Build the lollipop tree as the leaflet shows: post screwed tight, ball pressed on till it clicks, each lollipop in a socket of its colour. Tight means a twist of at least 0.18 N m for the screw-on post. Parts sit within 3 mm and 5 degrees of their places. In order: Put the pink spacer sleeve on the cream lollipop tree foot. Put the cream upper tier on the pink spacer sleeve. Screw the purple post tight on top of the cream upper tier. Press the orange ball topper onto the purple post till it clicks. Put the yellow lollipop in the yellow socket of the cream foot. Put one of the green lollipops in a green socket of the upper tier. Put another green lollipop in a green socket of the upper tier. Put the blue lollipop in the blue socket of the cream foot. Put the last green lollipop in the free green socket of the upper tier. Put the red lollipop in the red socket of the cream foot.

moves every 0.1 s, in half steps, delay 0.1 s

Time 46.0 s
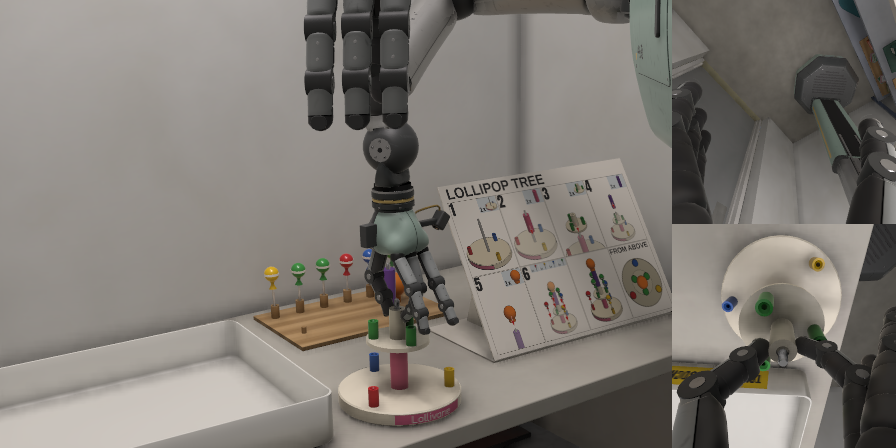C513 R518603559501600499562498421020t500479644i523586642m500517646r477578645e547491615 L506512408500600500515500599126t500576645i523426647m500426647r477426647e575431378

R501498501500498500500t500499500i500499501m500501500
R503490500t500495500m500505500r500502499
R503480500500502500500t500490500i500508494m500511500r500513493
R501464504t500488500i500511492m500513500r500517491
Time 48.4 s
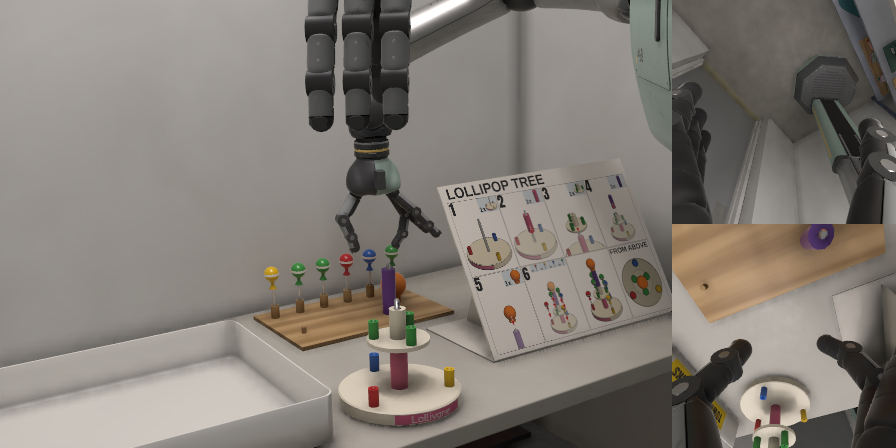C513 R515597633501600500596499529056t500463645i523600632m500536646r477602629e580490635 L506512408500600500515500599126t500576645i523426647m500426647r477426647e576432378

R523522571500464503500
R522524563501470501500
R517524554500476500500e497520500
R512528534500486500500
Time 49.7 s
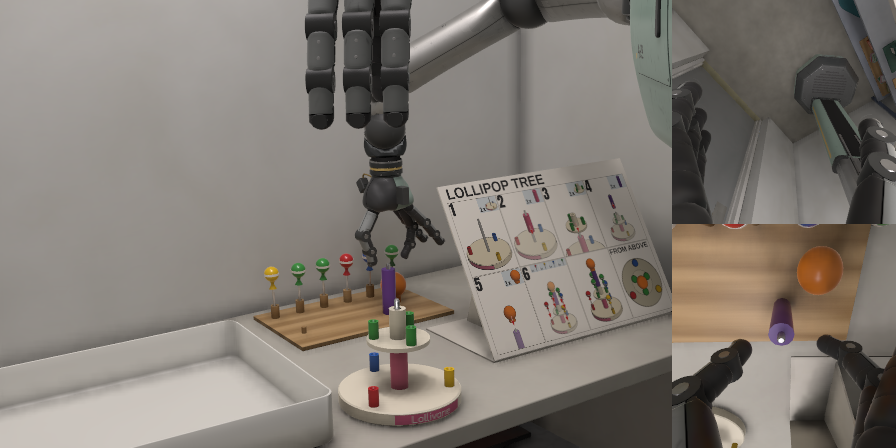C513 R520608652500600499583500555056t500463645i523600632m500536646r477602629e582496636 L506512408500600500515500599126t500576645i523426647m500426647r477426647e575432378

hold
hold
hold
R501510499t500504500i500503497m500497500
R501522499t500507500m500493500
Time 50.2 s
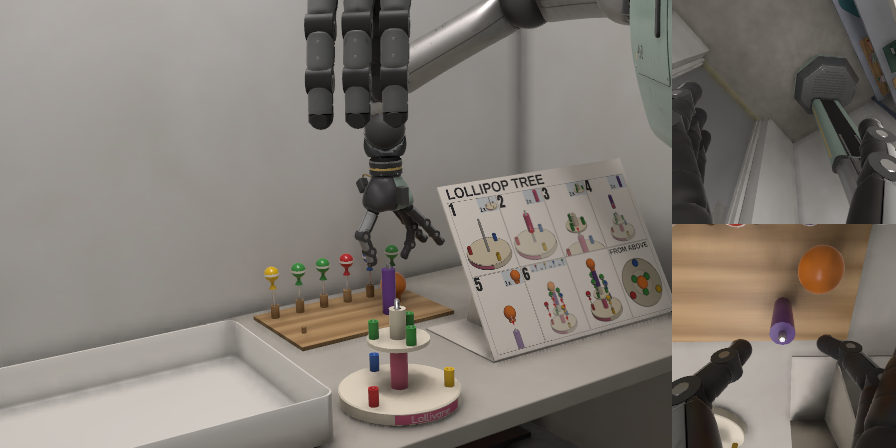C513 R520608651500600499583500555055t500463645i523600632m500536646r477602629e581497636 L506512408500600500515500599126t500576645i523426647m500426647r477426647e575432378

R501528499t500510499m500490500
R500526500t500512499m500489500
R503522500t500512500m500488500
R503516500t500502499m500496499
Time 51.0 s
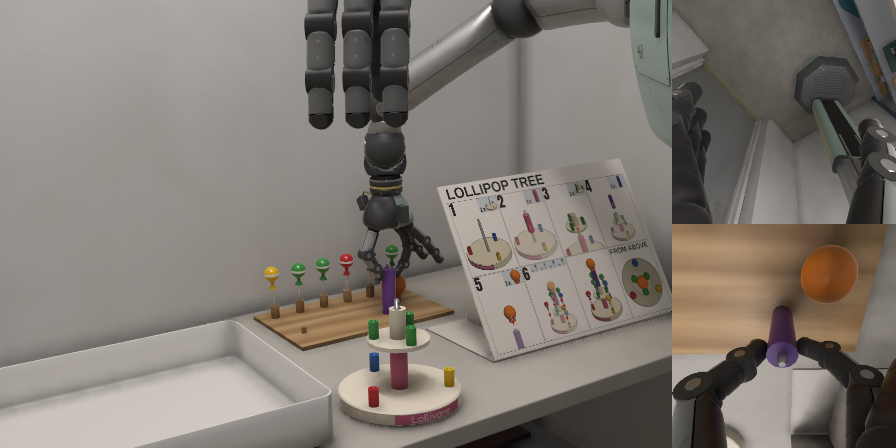C513 R520616652500600499583500555023t500478644i523601630m500519645r477601630e578500635 L506512408500600500515500599126t500576645i523426647m500426647r477426647e575432378

Rt500520492i500496503m500470486r500495504
Rt500527487i500494505m500463478r500494505
Ri500495504m500465479r500494505
R503490500t500527487i500496503m500463478r500494505
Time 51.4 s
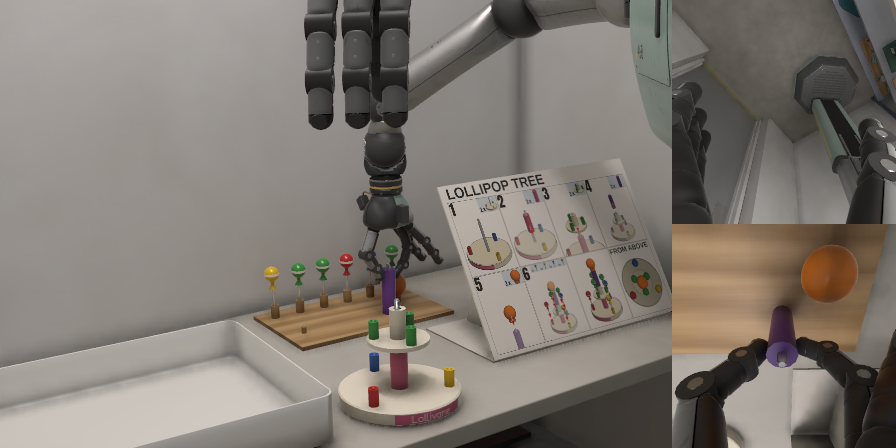C513 R520616652500600499583500555019t500479644i523594637m500516645r477597633e578500635 L506512408501600500515500599126t500576645i523426647m500426647r477426647e575432378

R501482499i500497502r500493505
R500472497i500497502r500493504
R503462494r500493504
R503454480500498500500r500493504
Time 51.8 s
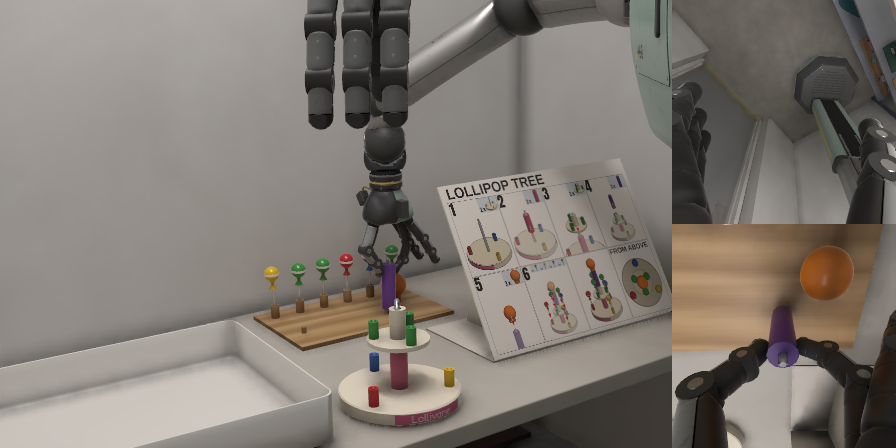C513 R520612652500600500583500555019t500480644i523588641m500516645r477589639e581498636 L506512408501600500515500599126t500576645i523426647m500426647r477426647e575432378

R501452462500492500500i500501499r500493504
R500456441500480500500r500493504
R501462425500470500500
R501466417500466500500r500496502
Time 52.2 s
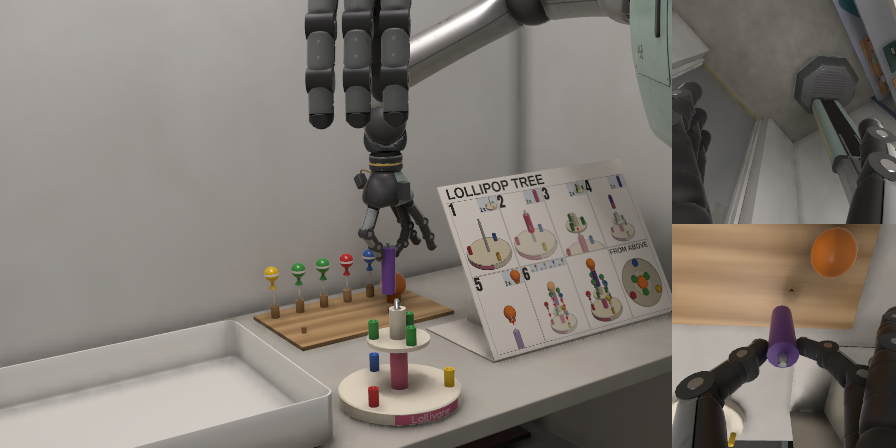C513 R520603642500600500577500564019t500480644i523585643m500516645r477581644e585494637 L506512409501600500515500599126t500576645i523426647m500426647r477426647e575432378

R501468417500464500500
R501468417499464499500
R501470417499464499500e483482494
R504470417500464500500e477478492
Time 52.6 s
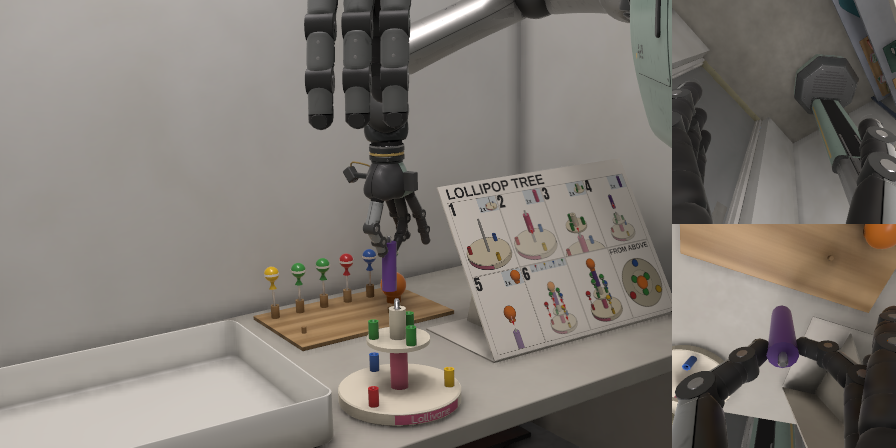C513 R519596624500600500557500582019t500480644i523584643m500516645r477578645e584491637 L506512408501600500515500599126t500576645i523426647m500426647r477426647e575432378

R502466415500464500500e477486492
R501468417499464499500e473486490
R502468418499464499500
R499466418500466500500
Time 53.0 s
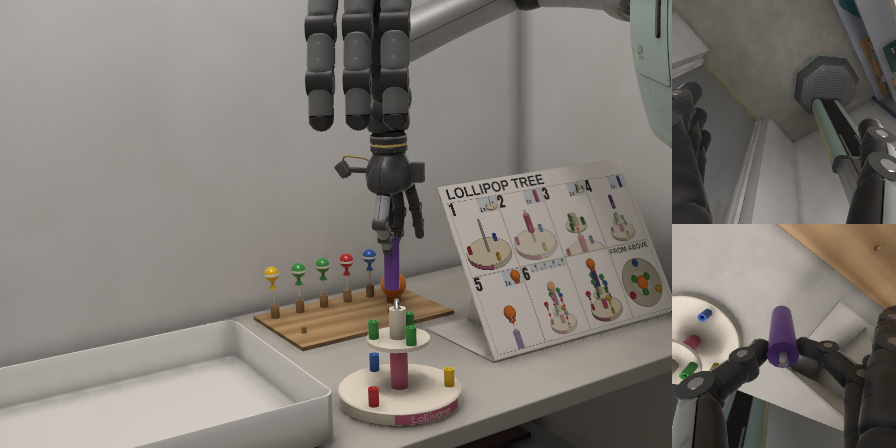C513 R519589605500600500532500595019t500480644i523584643m500516645r477578645e578487635 L506512408501600500515500599126t500576645i523426647m500426647r477426647e575432378

R499468418500466500500
R501468417499464499500
R502468415499464499500
R501468417500464500500
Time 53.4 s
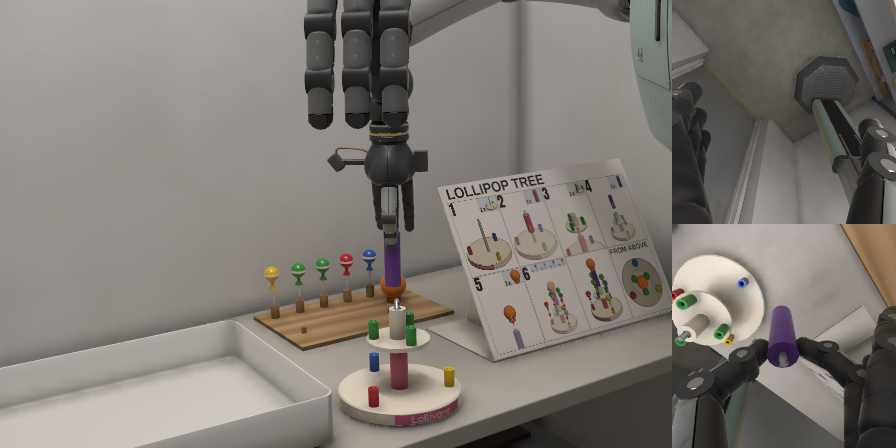C513 R519582587501600500505500600019t500480644i523584643m500516645r477578645e569484630 L506512408500600500515500599126t500576645i523426647m500426647r477426647e575432378

R499468421500464500500e447464465
R499468421499466499500e447452459
R501472422499468499500e449460455
R502482432500476500500
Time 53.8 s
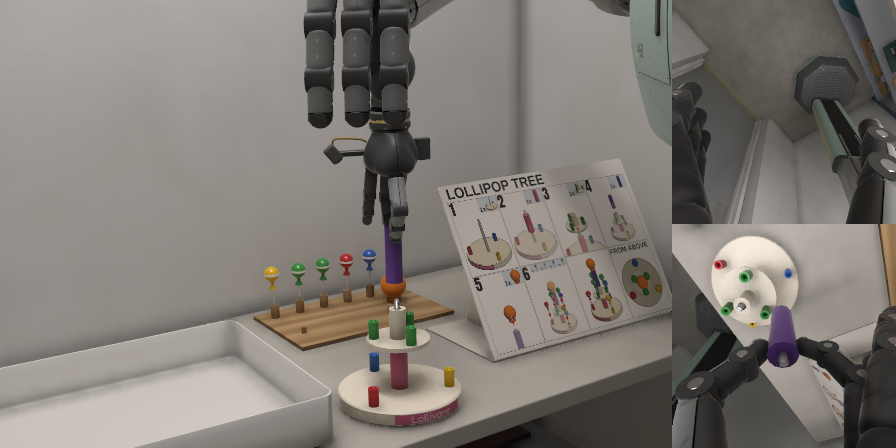C513 R518576569501600500479500598019t500480644i523584643m500516645r477578645e558476622 L506512408501600500515500599126t500576645i523426647m500426647r477426647e575432378

R500490443499484501500
R503508469
R504518490
R503514500
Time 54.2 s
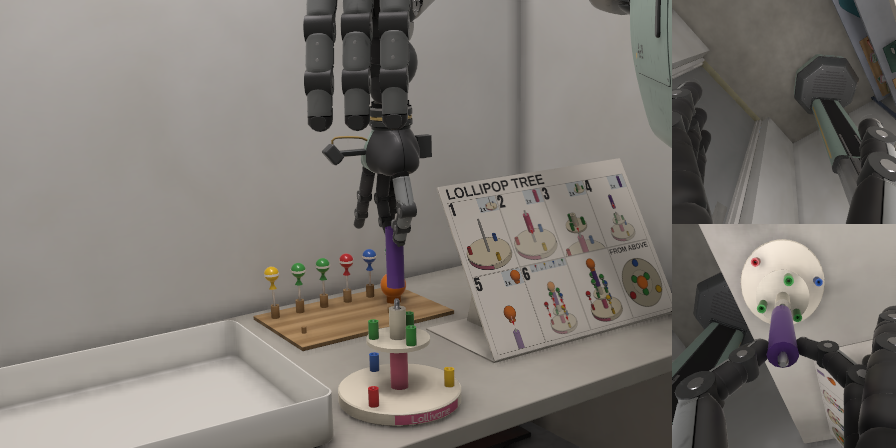C513 R518576559500600500469500595019t500480644i523584643m500516645r477578645e552476617 L506512408501600500515500599126t500576645i523426647m500426647r477426647e575432378

R503504503500498500500
hold
hold
hold
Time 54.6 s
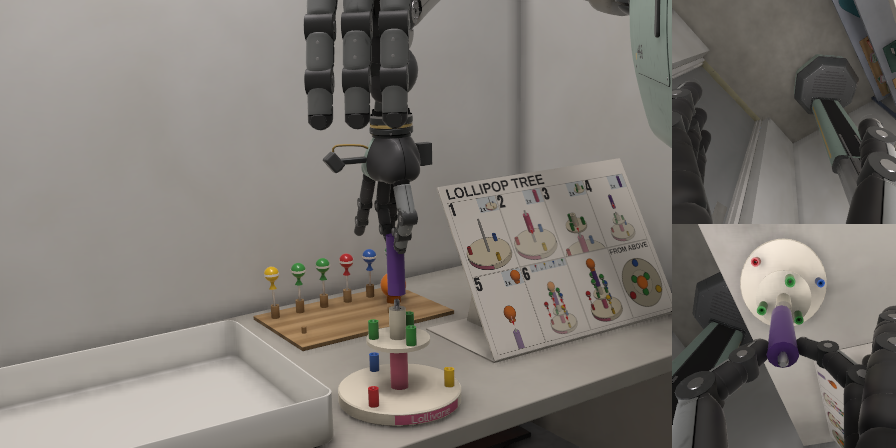C513 R518577559501600500468500595019t500480644i523584643m500516645r477578645e552476617 L506512408501600500515500599126t500576645i523426647m500426647r477426647e575432378

hold
hold
R503498503
hold
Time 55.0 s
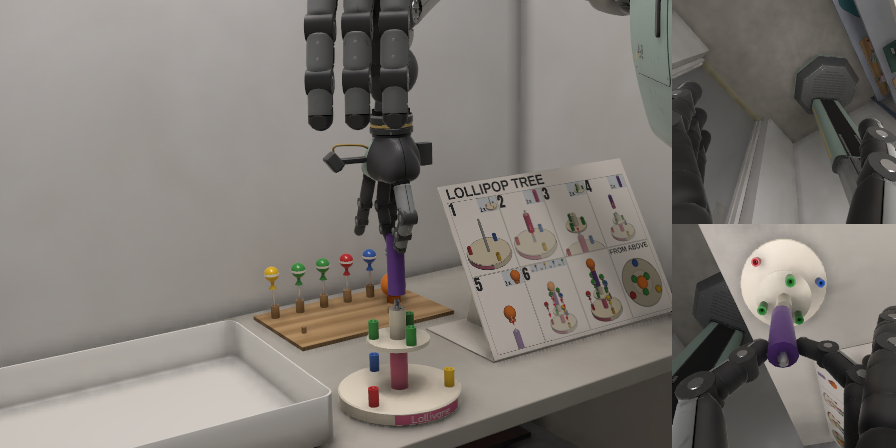C513 R518577559501600500468500595019t500480644i523584643m500516645r477578645e552476617 L506512408501600500515500599126t500576645i523426647m500426647r477426647e575432378

hold
hold
R503504500501500501500
R503508500504500501500
R503510500
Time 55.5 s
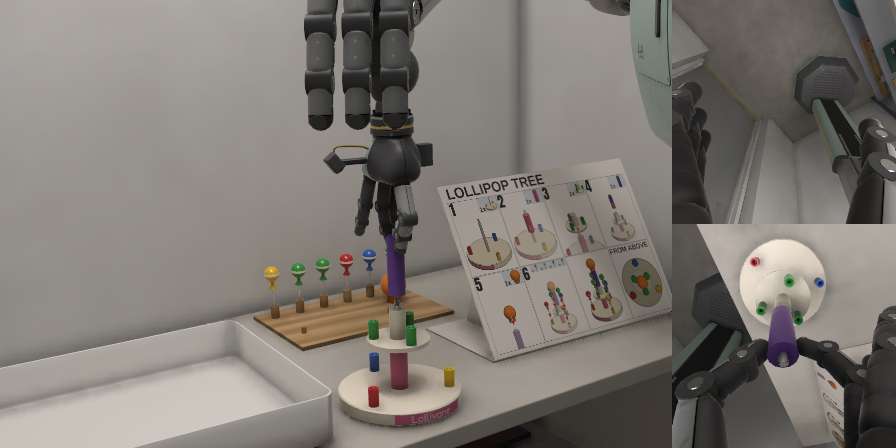C513 R518578559500600502468498595019t500480644i523584643m500516645r477578645e551476616 L506512408500600500515500599126t500576645i523426647m500426647r477426647e575432378

R503508500503500500500
R503508500
R501510501
R501510501
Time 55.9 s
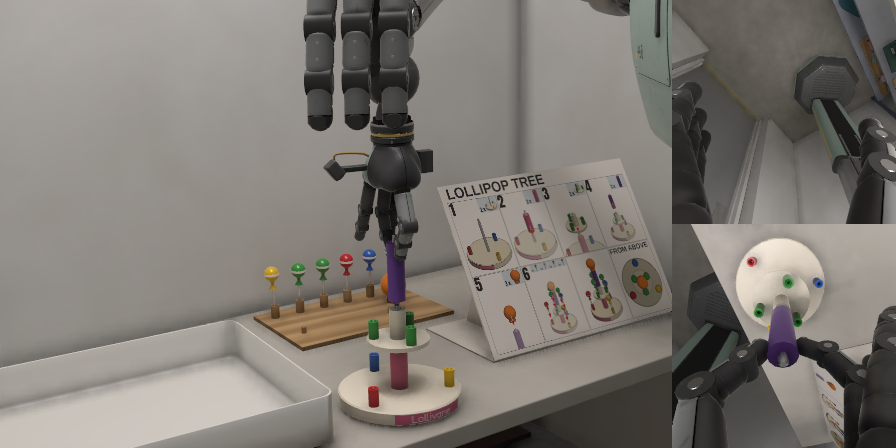C513 R518580559500600503468497595019t500480644i523584643m500516645r477578645e550477615 L506512408501600500515500599126t500576645i523426647m500426647r477426647e575432378

R503510500
hold
hold
hold
R503500500500548500500
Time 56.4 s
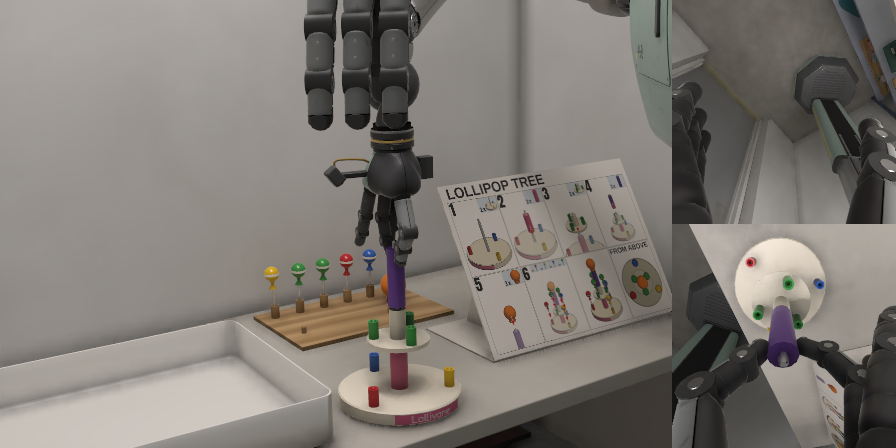C513 R518582559500600503468497595019t500480643i523584643m500516645r477578645e550478615 L506512408500600500515500599126t500576645i523426647m500426647r477426647e575432378

R504500501500596500500e499508501
R504500501500612500500
R503500500500612500500e499498499
R503498500500612500500e499490496
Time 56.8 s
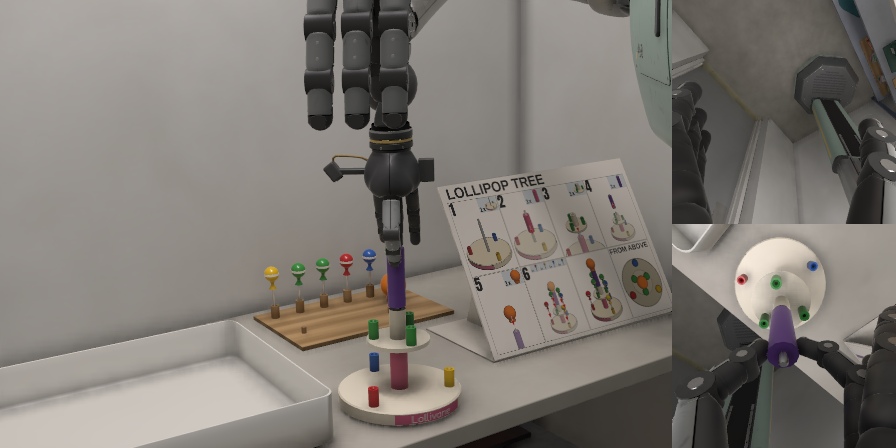C513 R518582559502600502535497594019t500480643i523584643m500516645r477578645e550479616 L506512408501600500515500599126t500576645i523426647m500426647r477426647e575432378

R503498500501614501500
R503500500501612501500e501510504
R503500500500612500500
R503498500500612500500
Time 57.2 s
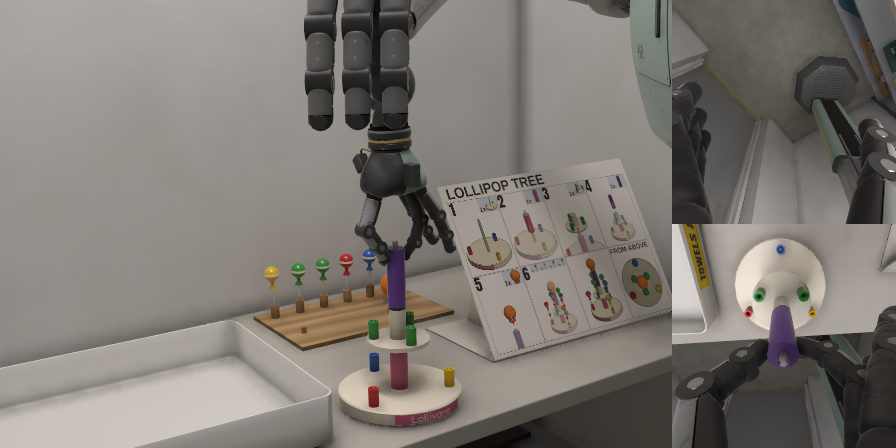C513 R518582559503600501594497535019t500480643i523584643m500516645r477578645e550481616 L506512408501600500515500599126t500576645i523426647m500426647r477426647e575432378

R503498500500614500500e506506508
R501500501500614500500e503488500
R501500501500612500500
R503498500500612500500e504508504
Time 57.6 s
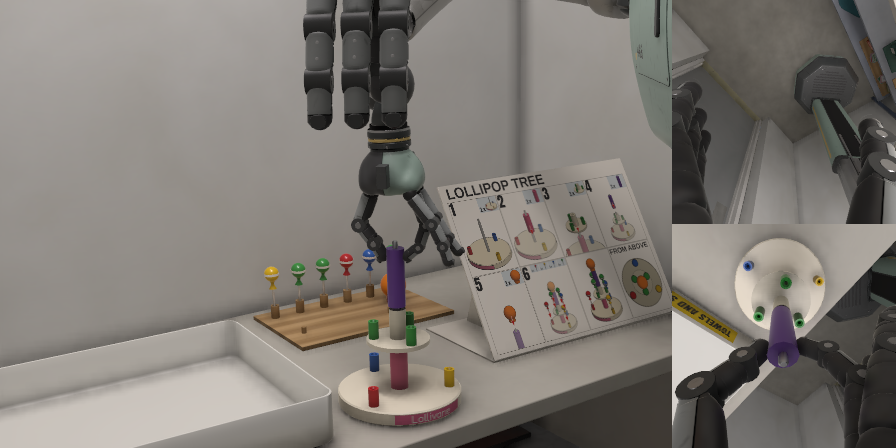C513 R518582559502600498588497452019t500480643i523584643m500517645r477578645e552481618 L506512408501600500515500599126t500576645i523426647m500426647r477426647e575432378

R501498501500614500500
R501500501500612500500
R501500501500612500500e504510507
R501500501500612500500
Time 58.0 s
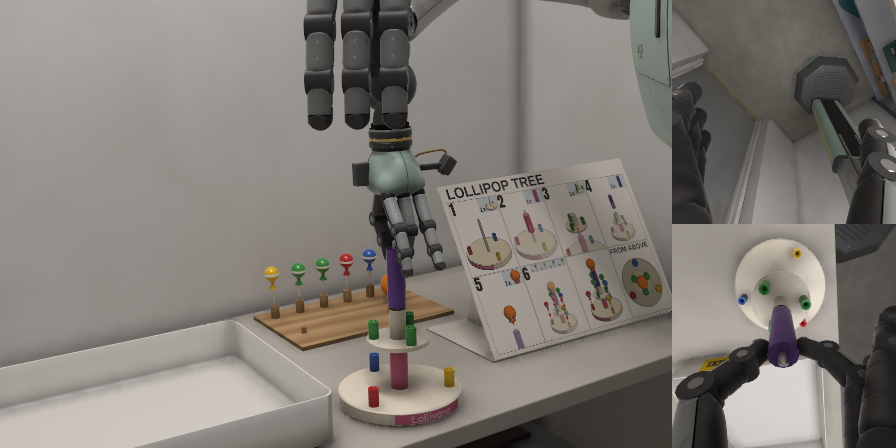C513 R518582559500600497521497402019t500480643i523584643m500517645r477578645e553484619 L506512408501600500515500599126t500576645i523426647m500426647r477426647e575432378

R503500500500614500500e500496500
R503500503500612500500e499486496
R503500503500614500500
R503500503500614500500
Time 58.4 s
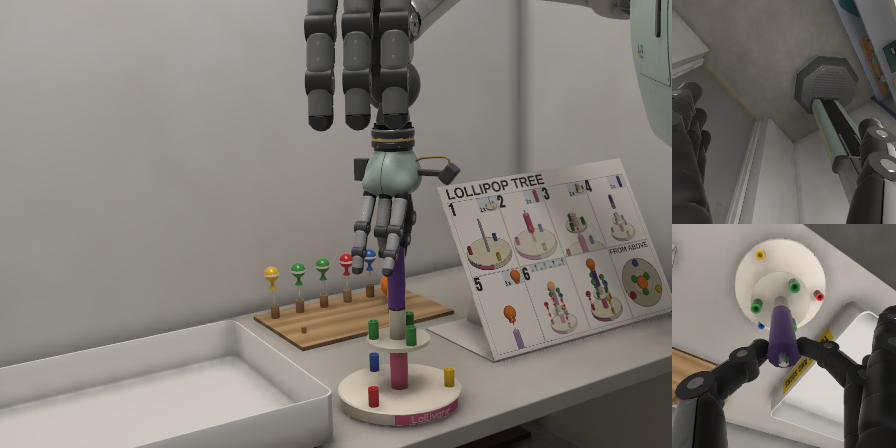C513 R518582559498600498439497421019t500480643i523584643m500517645r477578645e553483619 L506512408501600500515500599126t500576645i523426647m500426647r477426647e575432378

R503500503500612500500e494508494
R503500503500612500500e493494493
R503500503500606500500e490484487
R504500501500566500500
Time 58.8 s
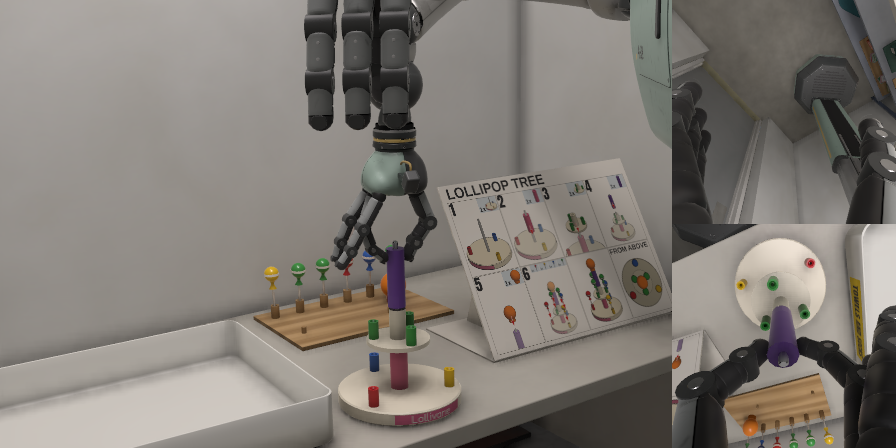C513 R517582559497600500400497494019t500480643i523584643m500517645r477578645e552482618 L506512408500600500515500599126t500576645i523426647m500426647r477426647e575432378

R504500501500522500500
hold
hold
Rt500520492i500504498m500470485
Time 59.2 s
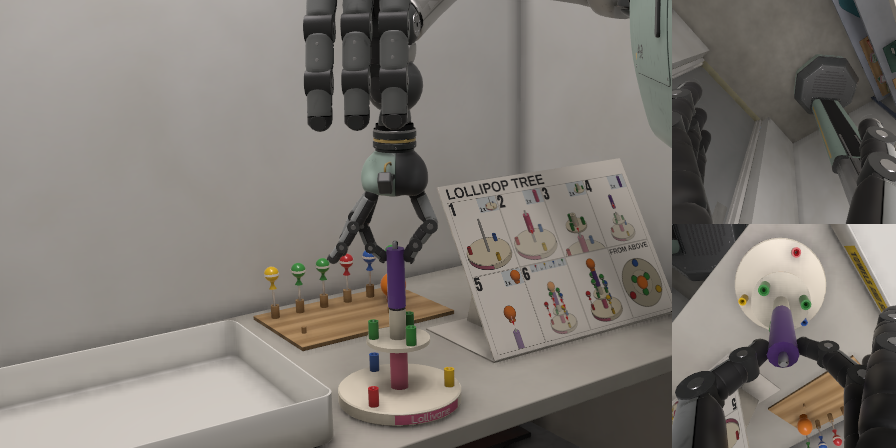C513 R517582559497600501401497513019t500480643i523584643m500517645r477578645e552482618 L506512408501600500515500599126t500576645i523426647m500426647r477426647e575432378

R501500501t500507498i500501499m500489496
R501500501500498500500t500499500i500499500m500500501
Rm500501500
R501500501500496500500t500499500
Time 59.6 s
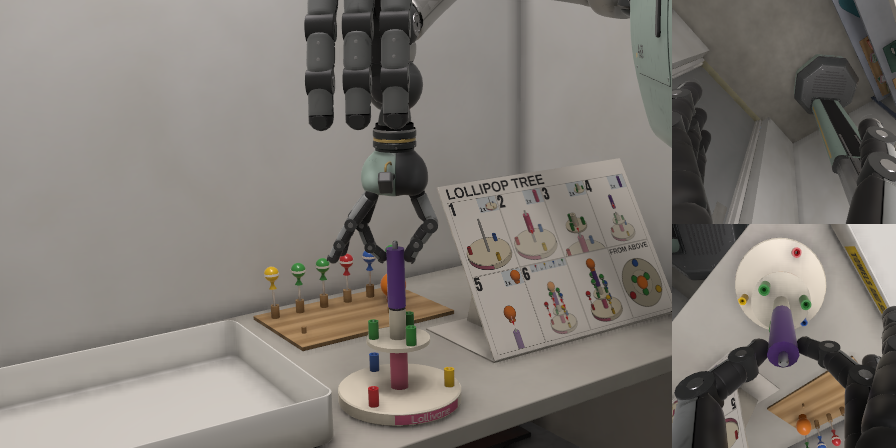C513 R517582559498600501401497512023t500478644i523584643m500519646r477578645e552482618 L506512408500600500515500599126t500576645i523426647m500426647r477426647e575432378

R501500501500488500500i500502500
R503500500500450500500t500497500i500504498m500503500r500504498
R503498500500408500500t500495500m500505500e500490497
R503498500499386499500m500505500r500504498
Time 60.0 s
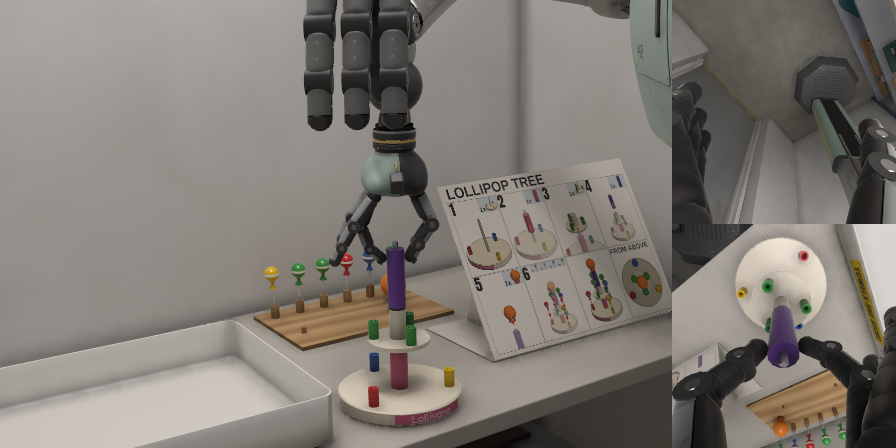C513 R517582559498600500403498475028t500476644i523587641m500521646r477581644e552481618 L506512408501600500515500599126t500576645i523426647m500426647r477426647e575432378

R503498500500382497500t500498500i500505496r500509495
R503498500501384499500t500499501i500510493m500502501r500513492e494484492
R501498499503384500500i500510492m500502501r500513491
R503498500503384500500t500499501i500509493r500512491
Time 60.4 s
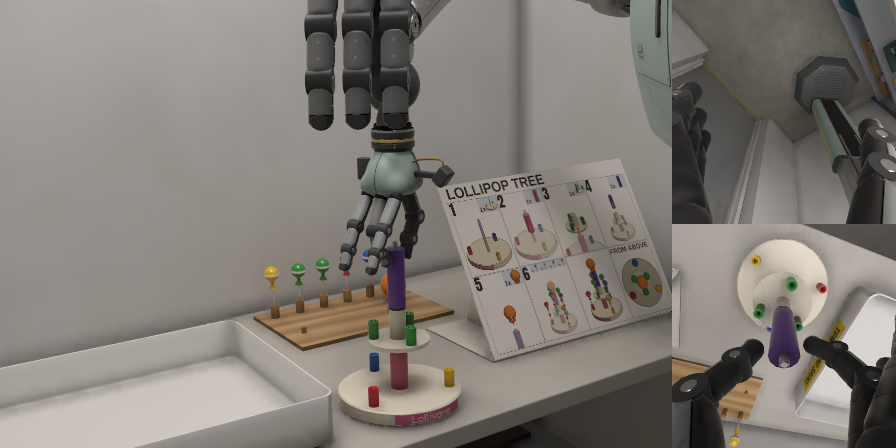C513 R518582559499600500459500409034t500473645i523597634m500525646r477593637e551478617 L506512408500600500515500599126t500576645i523426647m500426647r477426647e575432378

R503498500500384500500r500509493e494484489
R503498500500384500500i500507494
R503498503500382500500i500504496r500503497
R504500501500382500500i500504497e497490494
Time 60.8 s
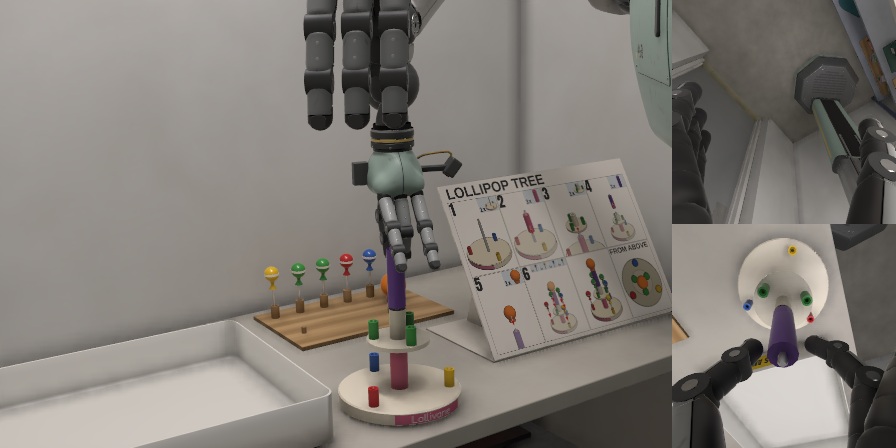C513 R518582559500600500546500411035t500472645i523601631m500526647r477601630e551475615 L506512408501600500515500599126t500576645i523426647m500426647r477426647e575432378

R504498501500384500500r500501499
R503498503500384500500e497484492
R501498501500384500500r500501500
R501498501500384500500
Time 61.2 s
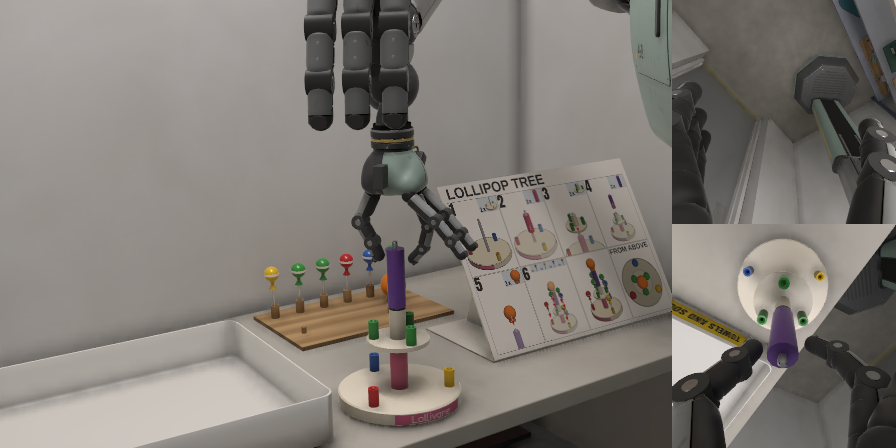C513 R518582559500600500598499479035t500472645i523602629m500526647r477603629e550472614 L506512408501600500515500599126t500576645i523426647m500426647r477426647e575432378

R503498500499384501500e500504500
R504500501499384501500
R503500503500384500500
R501498501500384500500
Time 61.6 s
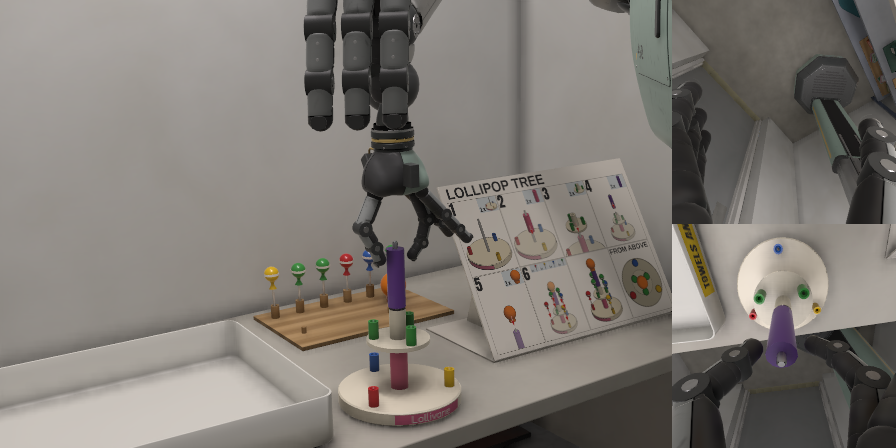C513 R518582560501600499578500563035t500472645i523602629m500526647r477603629e550471614 L506512408501600500515500599126t500576645i523426647m500426647r477426647e575432378

R501498501500384500500e499508501
R501498501500382500500
R501500501499384501500
R500498500499384501500e499502499
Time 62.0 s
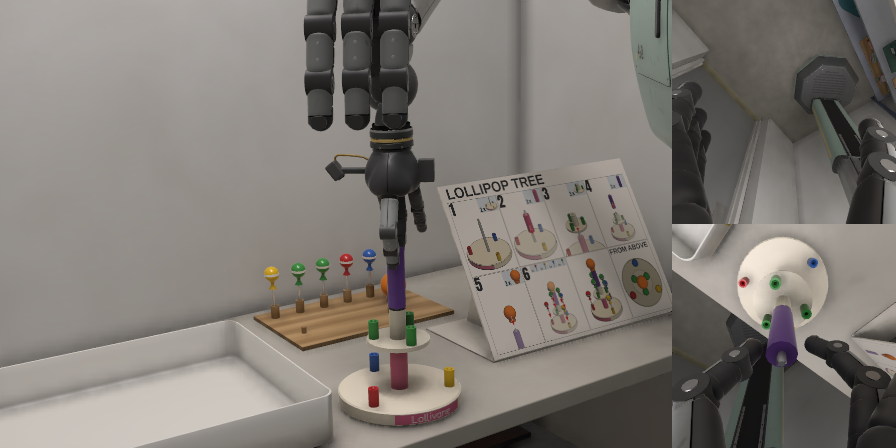C513 R518582560501600500500500600035t500472645i523602629m500526647r477603629e550471614 L506512408501600500515500599126t500576645i523426647m500426647r477426647e575432378

R503498500500384500500
R503500500500384500500
R501500499500390500500
R503498500500432500500
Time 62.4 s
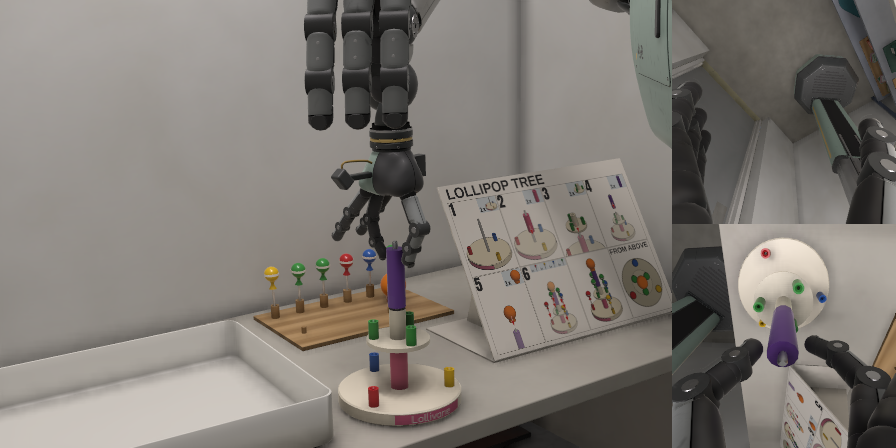C513 R518582559501600501424500565035t500472645i523602629m500526647r477603629e550471613 L506512408500600500515500599126t500576645i523426647m500426647r477426647e575432378

hold
hold
R501500501500500500500
hold
hold
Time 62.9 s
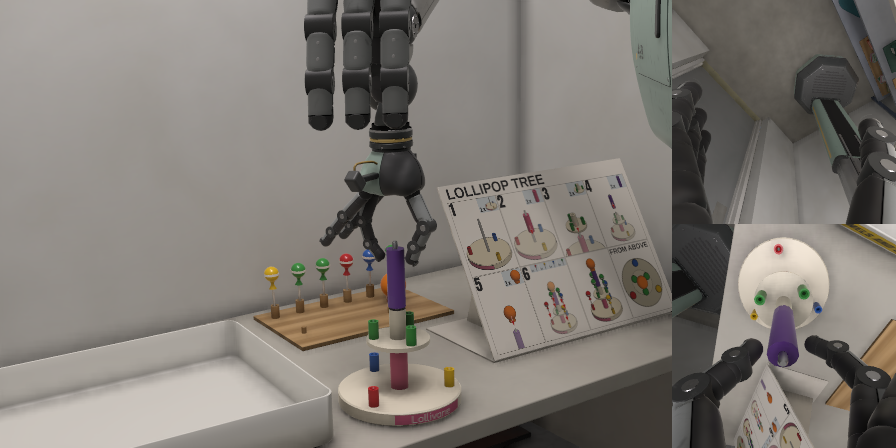C513 R517582559501600501418500557035t500472645i523602629m500526647r477603629e550470613 L506512408501600500515500599126t500576645i523426647m500426647r477426647e575432378

Rt500502500m500498500
R503498500499502501500t500505500m500495500
Rt500505500
R503498503500502500500t500505500m500495500
R503498503500504500500t500505500m500495500
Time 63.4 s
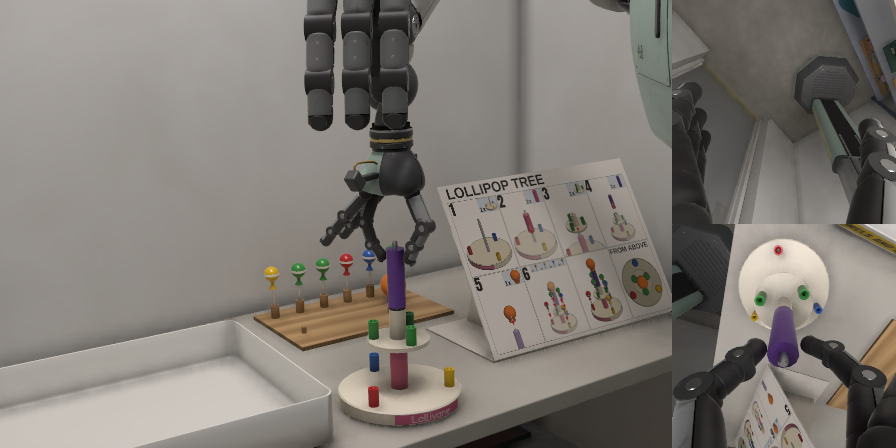C513 R517582559500600500418500558026t500477645i523602629m500521647r477603629e550470613 L506512408501600500515500599126t500576645i523426647m500426647r477426647e575432378

R503498500500512500500t500503500m500498500
R503500500500550500500t500508497i500498502m500489496r500499501
R501500501500592500500t500518492i500494505m500474487r500496503
R503500503500612500500t500525488m500463479r500493506
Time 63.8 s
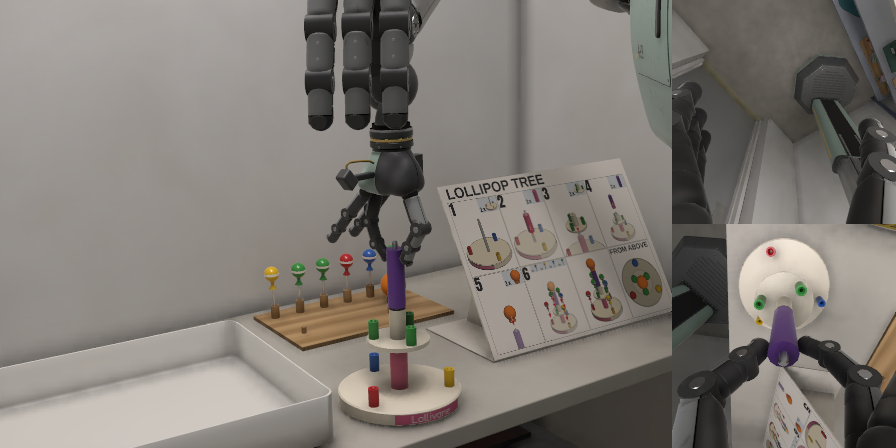C513 R518582559501600500446500584020t500480645i523601631m500518646r477601631e550472614 L506512408501600500515500599126t500576645i523426647m500426647r477426647e575432378

R504498501501616501500i500494505m500465481r500494505e500514506
R504498501501618501500t500526488i500494505m500463479r500494505
R504498501500618500500i500493505m500464480r500494505e500512503
R504498501500618500500t500525488i500493505r500494505
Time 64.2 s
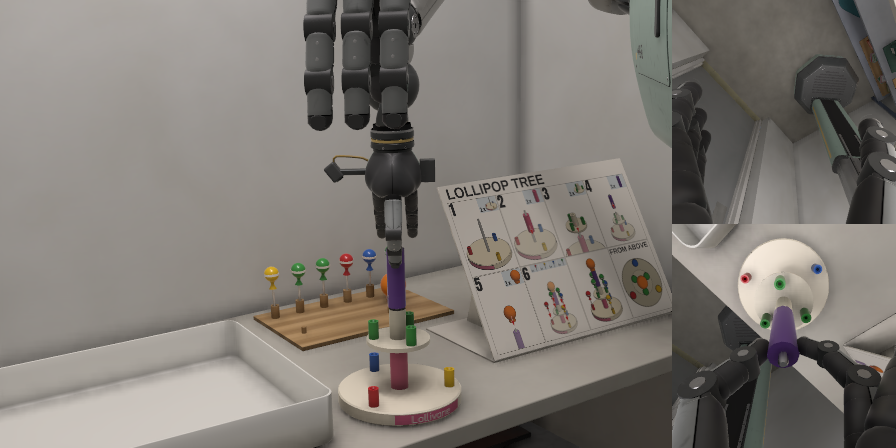C513 R518582559500600500531500595019t500480644i523593637m500517645r477594637e551476616 L506512408501600500515500599126t500576645i523426647m500426647r477426647e575432378

R504498501500618500500m500465480
R504498501500616500500i500495503e500512503
R503498500500616500500
R503498500500616500500
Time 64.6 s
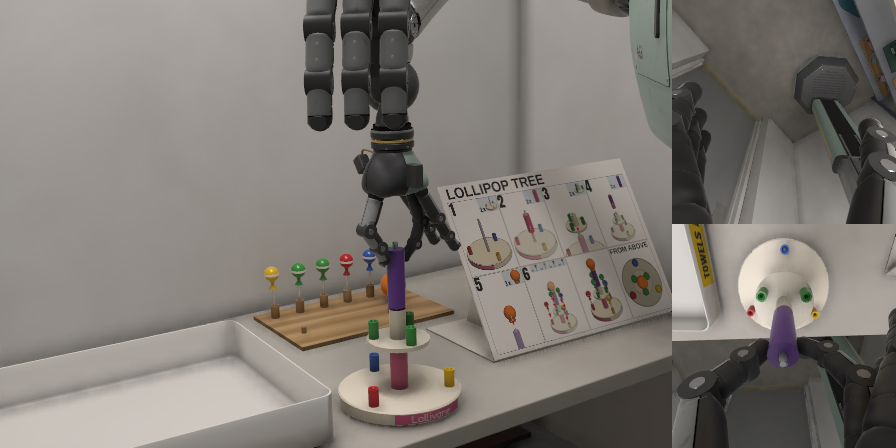C513 R518582559500600500593500536019t500480644i523587641m500517645r477588641e551479617 L506512408501600500515500599126t500576645i523426647m500426647r477426647e575432378

R503498500500618500500t500524489i500497502m500465481r500501499e499512501
R503498500500618500500
R503498500500618500500
R503498500500616500500i500500499e500510503
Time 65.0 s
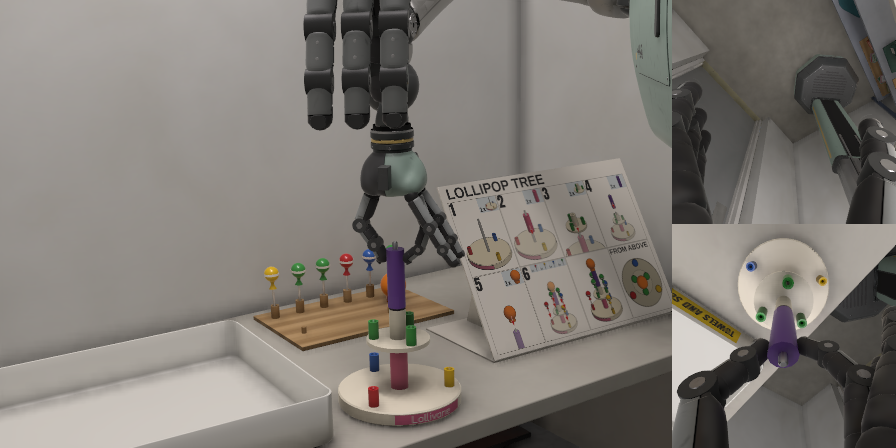C513 R518582559500600500586500449019t500480644i523584643m500517646r477585643e551482618 L506512408501600500515500599126t500576645i523426647m500426647r477426647e575432378

R503498500500614500500
R503498500500616500500i500499500e496492493
R503498500500618500500i500496502e496486493
R503498500500616500500i500494503
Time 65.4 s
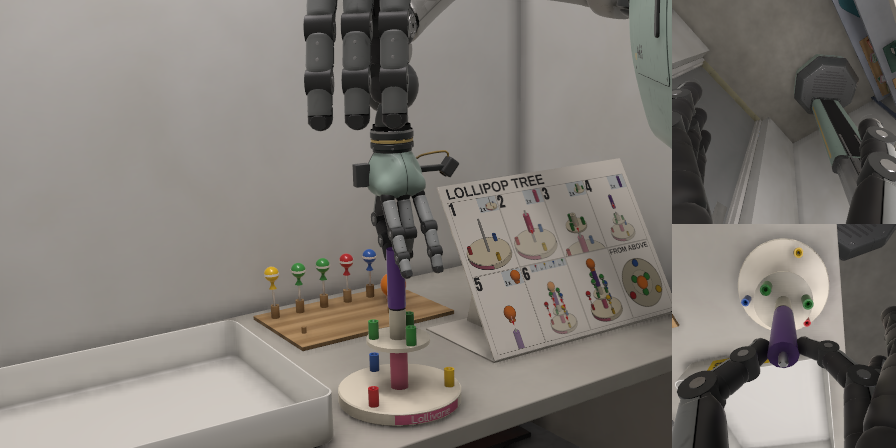C513 R518582559500600500516500401019t500480644i523583643m500517646r477585643e551481617 L506512408501600500515500599126t500576645i523426647m500426647r477426647e575432378

R503498500500616500500
R501498501500618500500e500506503
R501498501500616500500e496486493
R503498500501616501500
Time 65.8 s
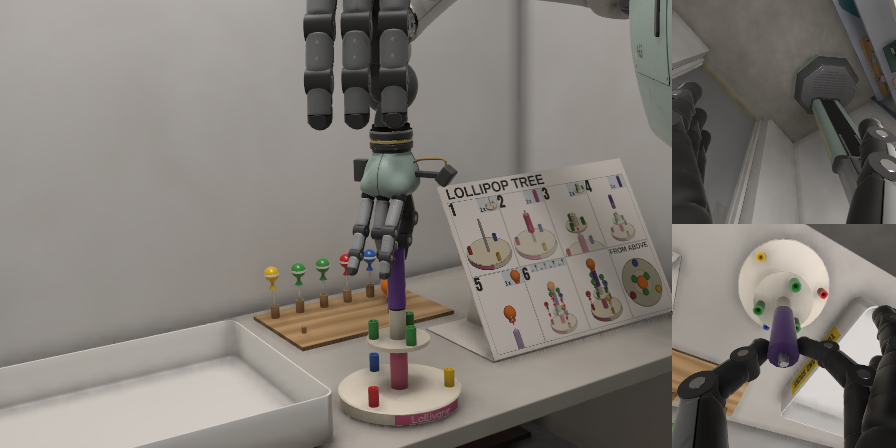C513 R518582559500600500433500426019t500480644i523578645m500517646r477585643e551482617 L506512408500600500515500599126t500576645i523426647m500426647r477426647e575432378

R503498500501616501500e500502503
R503498503500616500500
R503498503500610500500
R501498501500568500500
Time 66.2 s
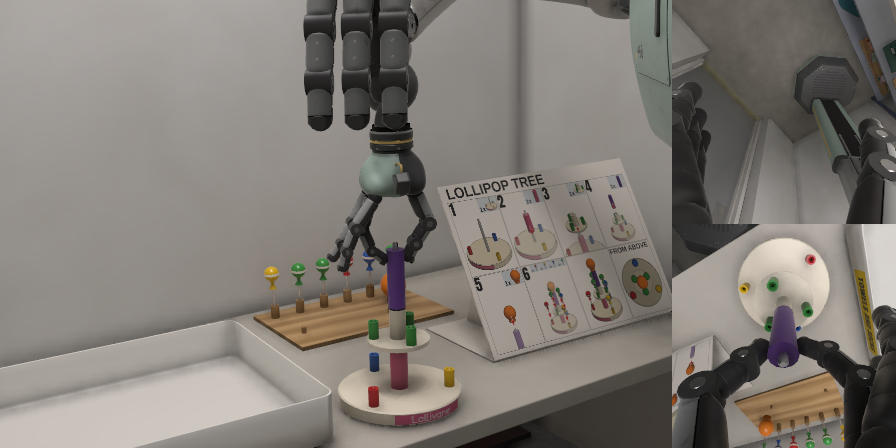C513 R517582559500600501400500502019t500480644i523578645m500517646r477585643e551484618 L506512408501600500515500599126t500576645i523426647m500426647r477426647e575432378

hold
hold
hold
Rt500513495m500481492r500502499
Rt500501500m500499500r500501500
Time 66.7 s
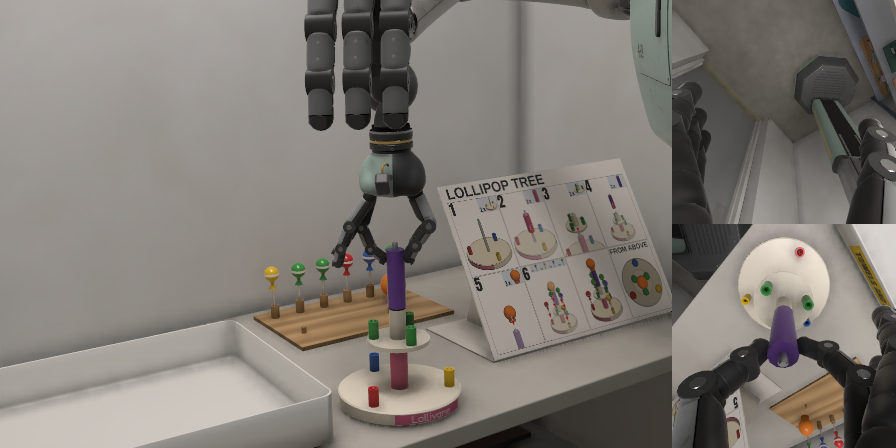C513 R517582559500600501401500513019t500480644i523578645m500517646r477584643e551484618 L506512408501600500515500599126t500576645i523426647m500426647r477426647e575432378

R501498501499498501500t500499500m500501500
Re500492497
R503498500500498500500t500500499r500499500
R503498500500488500500t500499500i500502499m500501500r500501500
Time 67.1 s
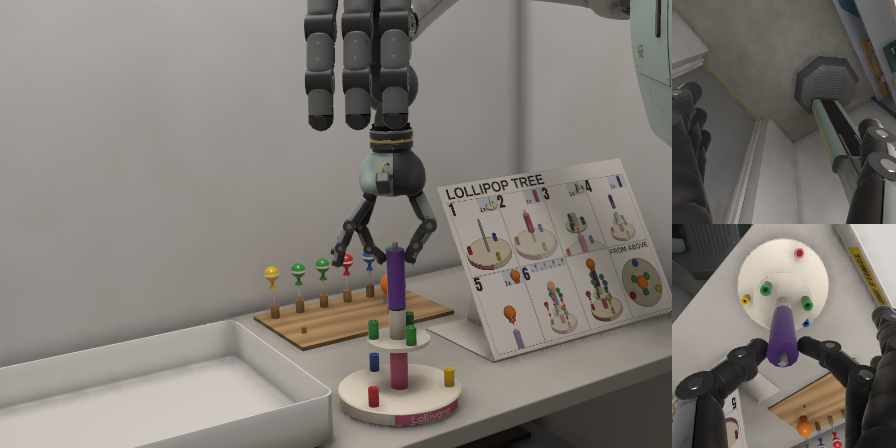C513 R517582559500600500401500511024t500478645i523578645m500519646r477584643e551483618 L506512408501600500515500599126t500576645i523426647m500426647r477426647e575432378

R503500500500448500500t500495500i500506497m500506500r500503498
R503500500500408500500t500494500i500514492m500507500r500511493
R503498500500388500500i500516491r500511492e496488493
R503498500500384500500t500498500i500515490r500512491
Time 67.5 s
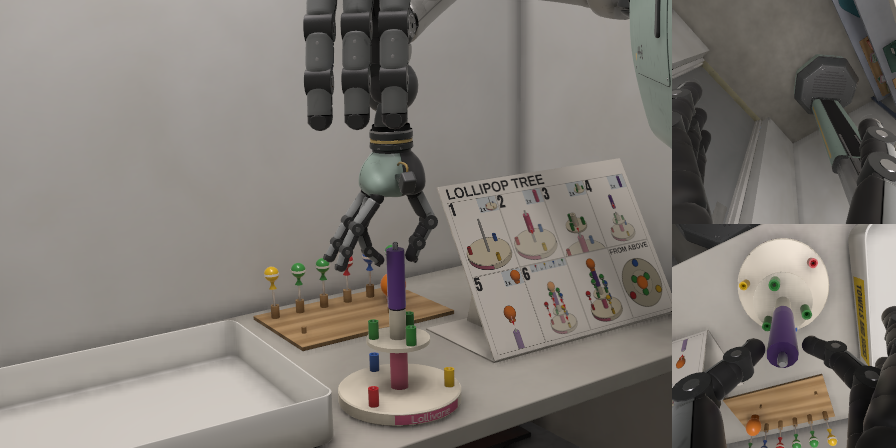C513 R517582559500600500412500453035t500473645i523590639m500525646r477593637e551482617 L506512408501600500515500599126t500576645i523426647m500426647r477426647e575432378

R504498499500384500500i500511492r500508493
R506500500500386500500i500504496e497486494
R504500501500384500500i500504497r500504497
R501498501500382500500i500504496r500504496
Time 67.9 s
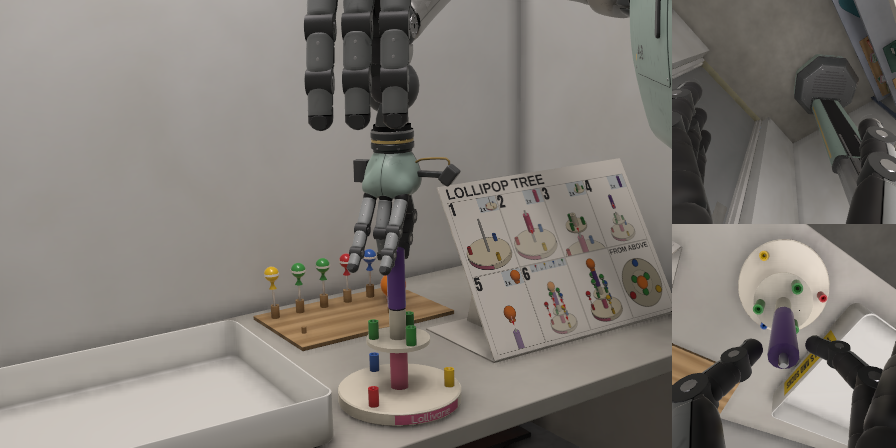C513 R518582558500600500479500402036t500472645i523598634m500526646r477598633e551479617 L506512408501600500515500599126t500576645i523426647m500426647r477426647e575432378

R501498501500382500500i500503498e497486494
R503498500500384500500i500504496r500503497
R504498501500386500500
R504498501500384500500i500503497e497484494
